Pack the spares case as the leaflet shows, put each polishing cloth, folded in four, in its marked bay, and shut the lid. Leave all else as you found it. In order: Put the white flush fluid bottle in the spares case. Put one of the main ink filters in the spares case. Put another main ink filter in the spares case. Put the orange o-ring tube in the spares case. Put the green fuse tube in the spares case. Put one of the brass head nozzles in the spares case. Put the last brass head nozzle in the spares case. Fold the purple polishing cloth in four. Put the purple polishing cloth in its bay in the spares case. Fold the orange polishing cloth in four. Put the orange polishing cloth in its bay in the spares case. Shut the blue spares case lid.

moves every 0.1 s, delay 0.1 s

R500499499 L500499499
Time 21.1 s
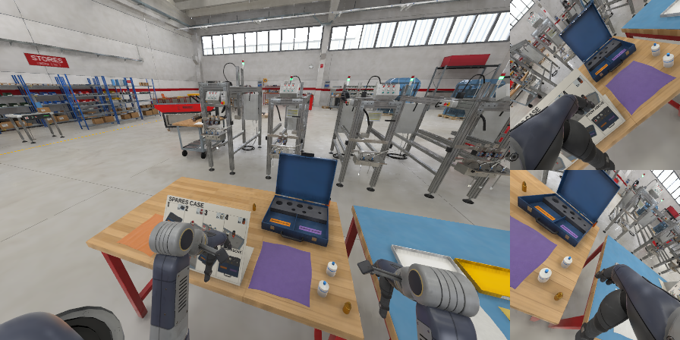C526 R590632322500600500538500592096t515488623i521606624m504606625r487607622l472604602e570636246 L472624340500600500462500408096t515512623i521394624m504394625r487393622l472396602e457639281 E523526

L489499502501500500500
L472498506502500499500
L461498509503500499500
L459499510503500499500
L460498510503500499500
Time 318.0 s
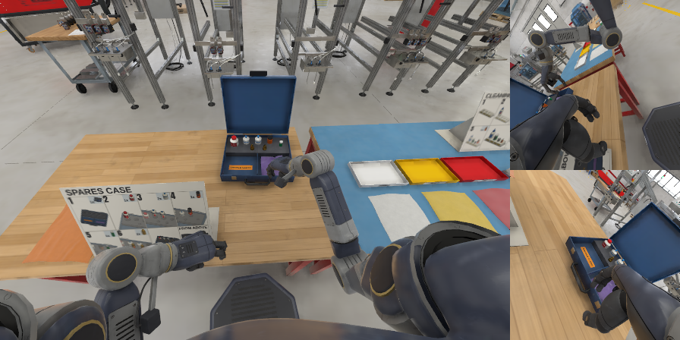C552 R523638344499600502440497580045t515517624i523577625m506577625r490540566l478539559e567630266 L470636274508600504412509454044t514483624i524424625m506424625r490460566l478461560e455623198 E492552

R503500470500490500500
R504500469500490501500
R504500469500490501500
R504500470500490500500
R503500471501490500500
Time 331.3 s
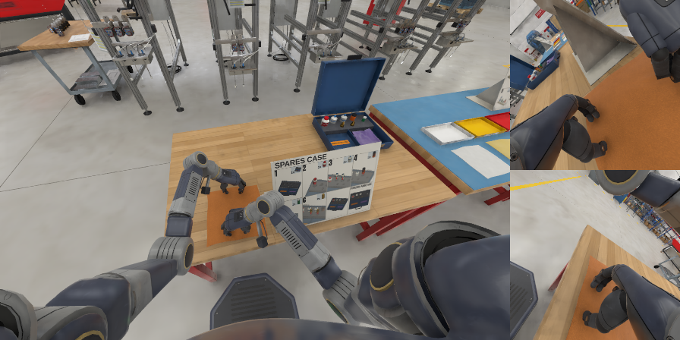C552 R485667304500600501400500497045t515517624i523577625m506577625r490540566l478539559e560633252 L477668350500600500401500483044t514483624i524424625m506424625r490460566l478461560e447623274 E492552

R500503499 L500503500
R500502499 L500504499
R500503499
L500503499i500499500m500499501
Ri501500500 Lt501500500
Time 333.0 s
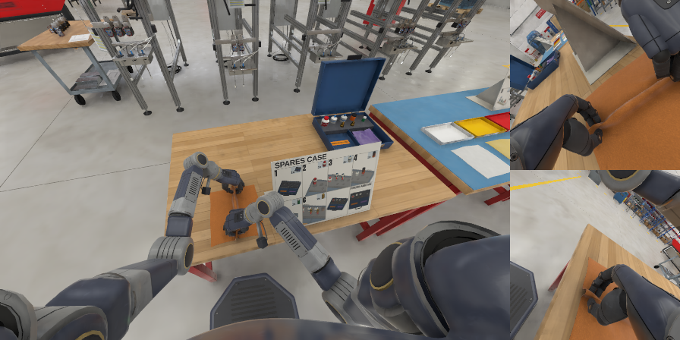C552 R485669304500600501400500497007t517540620i523562623m506562623r490540562l479539556e559633251 L477669350501600500401501483009t516461620i523437624m506437623r490460561l479461555e447623274 E492552

R500501499t500503500i500497500m500497500r500500497l500500498 L499502499t500496500i500504500m500504500r500499497l500500498
R500502499t500503500i500497500m500497500l500500498 Lt500496500i500504500m500503500l500500498
Rt500504499i500497500m500497500r500501497l500501498 L499503499t500496499i500504499m500503499r500499498l500499498
Rt500505499i500496500m500496500 Lt500496499i500504500m500504500
Rl500501499 Lt500496499r500499499l500499499
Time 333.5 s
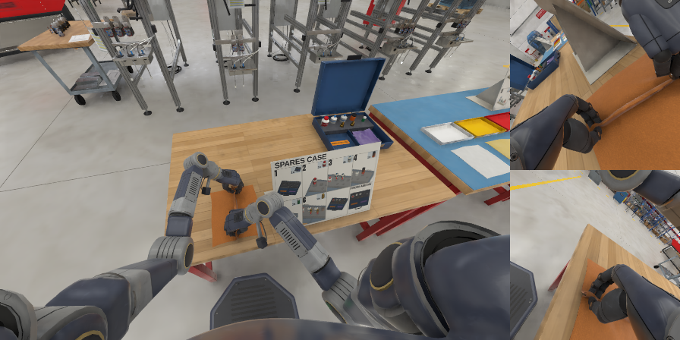C552 R484669304500600501400500497000t516543621i523557623m506557623r491541558l479540552e559633251 L477669351501600500401501483000t516457620i523442623m506442622r490459558l479460552e447623274 E492552

R501503500t500502500r499501499l500501499 Ll500499499
Rt501506498i499496499m500496499 Lt500494498i499505499m500504499r499499499
Rt501507498i499495499r499501499 Lt500493498r499499499l500499499
R501502499m499496499r500502499 Lm500504499
Rt501508497 Li499505498m500504498r500498499
Rt501509497i499494498m499495498 L499503498t500492497i499506498m500505498
Rm500495498
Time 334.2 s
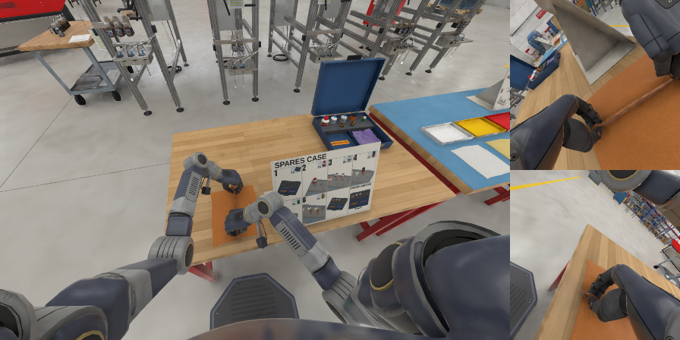C552 R484669304499600501400499497000t515543622i523556624m506555624r490543556l478541551e559633252 L477669351501600500401501483000t516457622i523443624m506445624r490457556l478458551e447623274 E492552

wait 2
R501500500 L500500498
R501497500 L500497498
R501493500 L500494499m499505498
R501490499i499494498 L500490499t500491497
R500488499 L500487498
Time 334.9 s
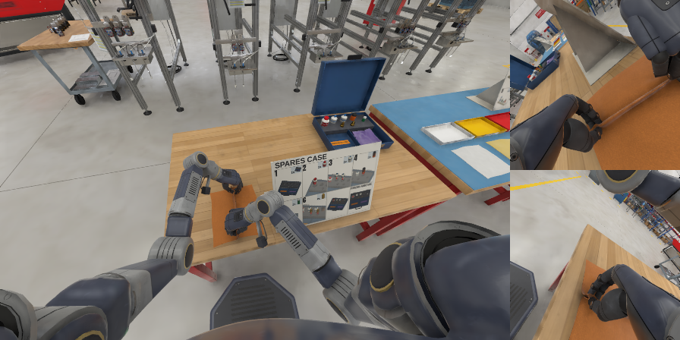C552 R485667304500600501400500497000t515543622i523556624m506555624r490543556l478541551e560633252 L477668350500600499401500483000t516457622i523443624m506445624r490457556l478458551e447623273 E492552

R500486499m500495498 L500486498
R501485498 L500485499
R501485498 L500484500
R500484498t501510496i499493498 L500483499i499507498
R500483499 L501483499
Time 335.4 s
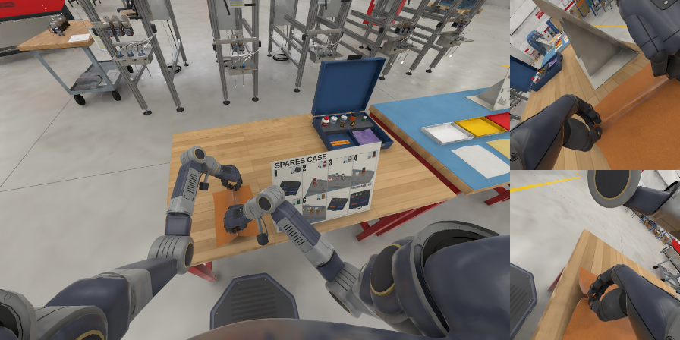C552 R485660304500600501400500497000t515543622i523556624m506555624r490543556l478541551e563632257 L477660350500600500401500483000t516457622i523443624m506445624r490457556l478458551e447622274 E492552

R500482499 L501484499m500505498
R501483499m499495498 L500484499
R501484498 L500484500m500505498
R501484498 L500483500t500490497
R500485498m500494498 L500484499t500490496
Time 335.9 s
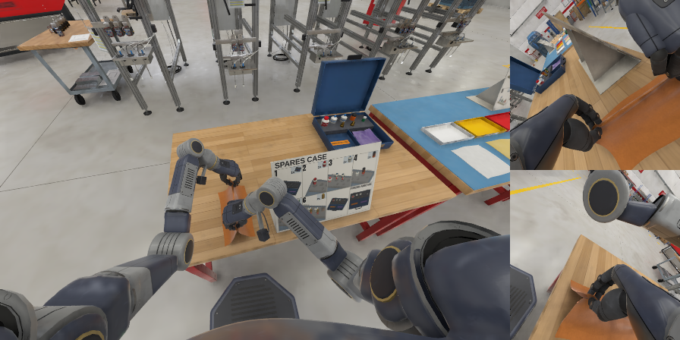C552 R485650304500600501400500497000t515543622i523555625m506555624r490543556l478541551e565631264 L477651350500600500401500483000t516457622i523444625m506445624r490457556l478458551e447621276 E492552

R499487498 L501486499i499507498m499506497
R499489499 L501488499t500490496
R500491500t502511496 L501490499
R500493499i499493498 L500492499
R500495499 L500494499
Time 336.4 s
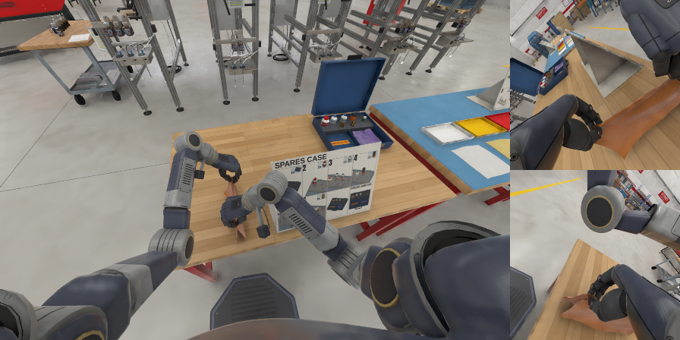C552 R485644304500600501400500497000t515542622i523555625m506554624r490543556l478541551e567629270 L477644350500600500401500483000t516457622i523444625m505446624r490457556l478458551e447620278 E492552

Rm500494497
Rt502512495
Ri499493497
hold
L500499499
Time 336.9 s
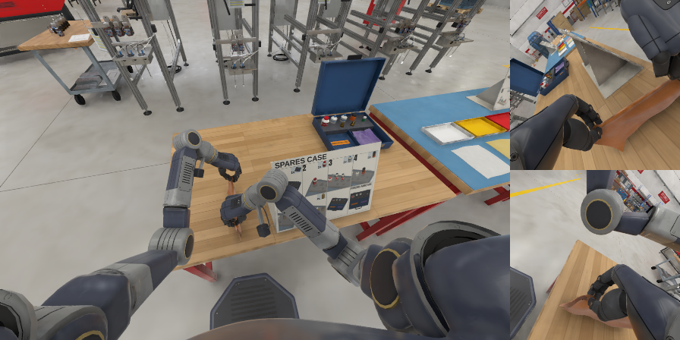C552 R485643304500600501400500497000t515542623i523555625m507554624r490543556l478541551e567629271 L477643350500600500401500483000t516457622i523444625m505446624r490457556l478458551e447619279 E492552

hold
hold
hold
hold
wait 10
R498500499 L497500498
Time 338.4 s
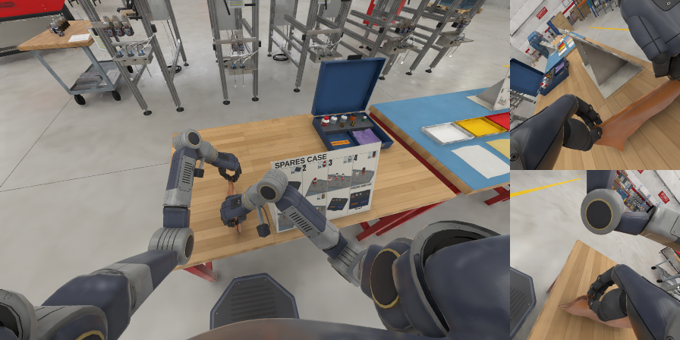C552 R485643304500600501400500497000t516542623i523555625m507554624r490543556l478541551e567629271 L477643350500600500401500483000t516457622i523444625m505446624r490457556l478458551e447619279 E492552

R495501499500500499500 L495502498500500499500
R493503498 L493503498501500497500
R492504497501500499500 L493503498501500497500
R491504497501500498500 L492503498500500497500
R491503497 L492503498500500497500
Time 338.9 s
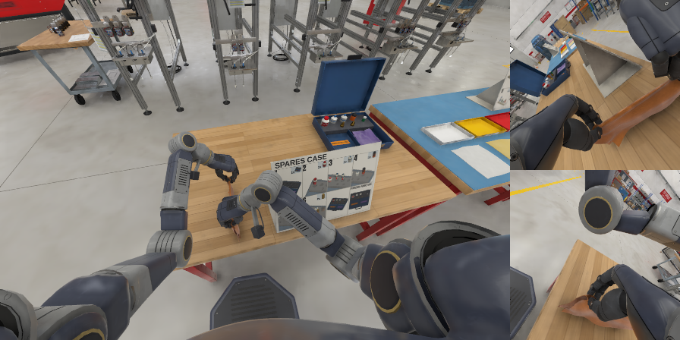C552 R481644303502600501400502497000t516542623i523555625m507554624r490543556l478541551e566628273 L475644349504600500401504483000t516457622i523444625m505446624r490457556l478458551e446620277 E492552

R491504497500500499500 L491504498501500497500
R491505497500500498500 L491505498501500497500
R491506497501500498500 L489506498501500497500
R490508497501500498500 L488508498500500496500
R490509498500500498500 L488509498500500496500
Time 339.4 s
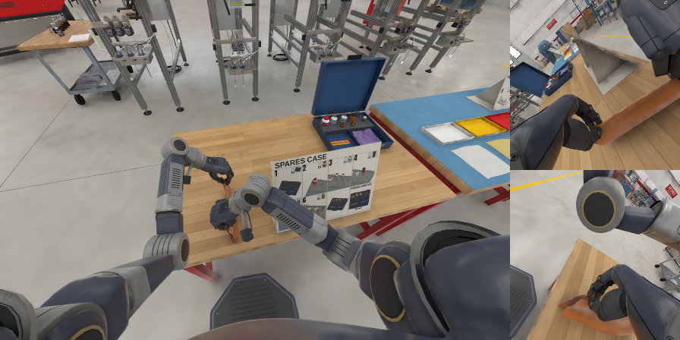C552 R476647302506600502400506497000t516542623i523555625m507554624r490543556l478541551e564627278 L469647349510599502402510483000t516457622i523444625m505446624r490457556l478458551e444622275 E492552

R490508498500500498500 L488510498501500496500
R490508499501500498500 L489509497501500496500
R490509498501500498500e495495511 L489508496501500496500
R489509497500500498500 L489507497501500496500
R489509497500500498500 L488508498500500496500
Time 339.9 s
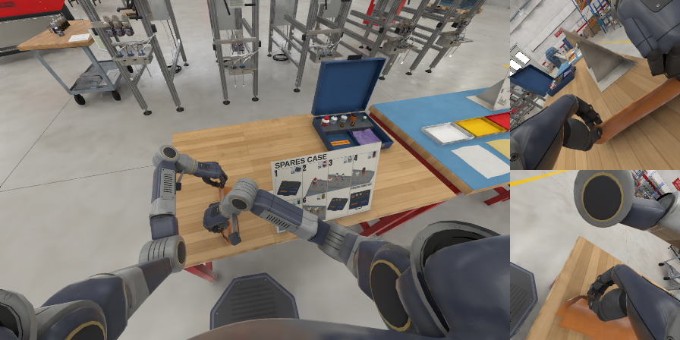C552 R471652302510599502401510497000t516542623i523555625m507554624r490543556l478541551e561625283 L463653348518598503403518483000t516457622i523444625m505446624r490457556l478458551e442623273 E492552

R489509497501500498500 L488509498500500496500
R489509497501500498500 L489509497501500496500
R489508496500500498500 L489509497501500496500
R489508496500500498500 L489509497501500497500
R488508496501500498500 L489508497501500497500
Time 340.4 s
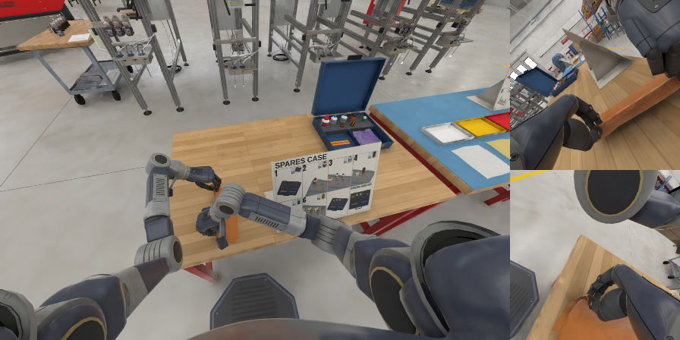C552 R465657301515599503401515496000t516542623i523555625m507554624r490543556l478541551e556623287 L457658347526597504405526484000t516457622i523444625m505446624r490457556l478458551e440623272 E492552

R488508496501500498500 L490507497501500496500
R489508496501500498500 L490506498501500496500
R490508497 L490506498500500496500
R491507497500500498500 L490506498500500497500
R492507497500500498500 L490506498501500497500
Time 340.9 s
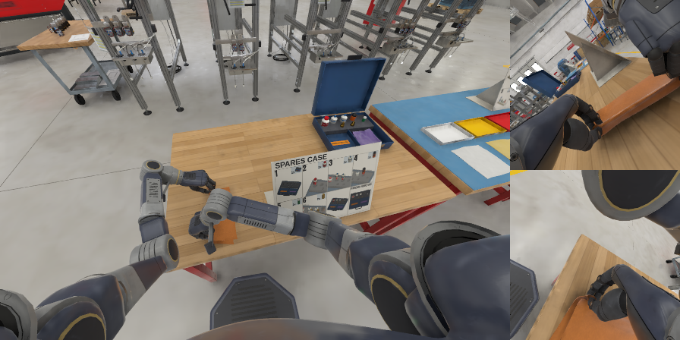C552 R458662299519598504402519497000t516542623i523555625m507554624r490543556l478541551e550621290 L451662346533594504407533484000t516457622i523444625m505446624r490457556l478458551e437622273 E492552

R492506497500500499500 L491506497501500497500
R493506498501500499500 L492505497501500497500
R493505498501500498500 L493504498
R493503498 L493504499500500498500
R494501498500500499500 L493503499500500498500
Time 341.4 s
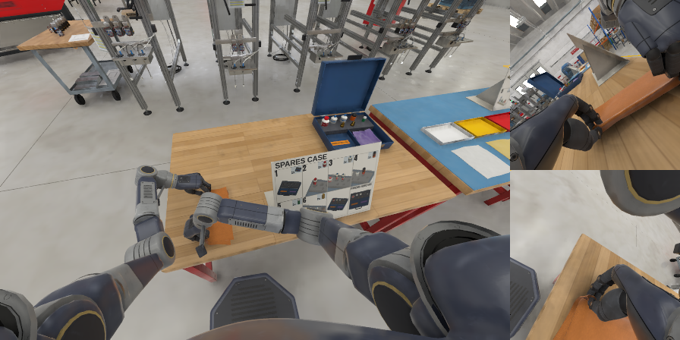C552 R454666299523597505403523497000t516542623i523555625m507554624r490543556l478541551e544619292 L447665345538592506409538485000t516457622i523444625m505446624r490457556l478458551e435621273 E492552

R496500498 L495500498500500498500
R498499498 L498499498
L500499499
hold
hold
R502501500499501503500
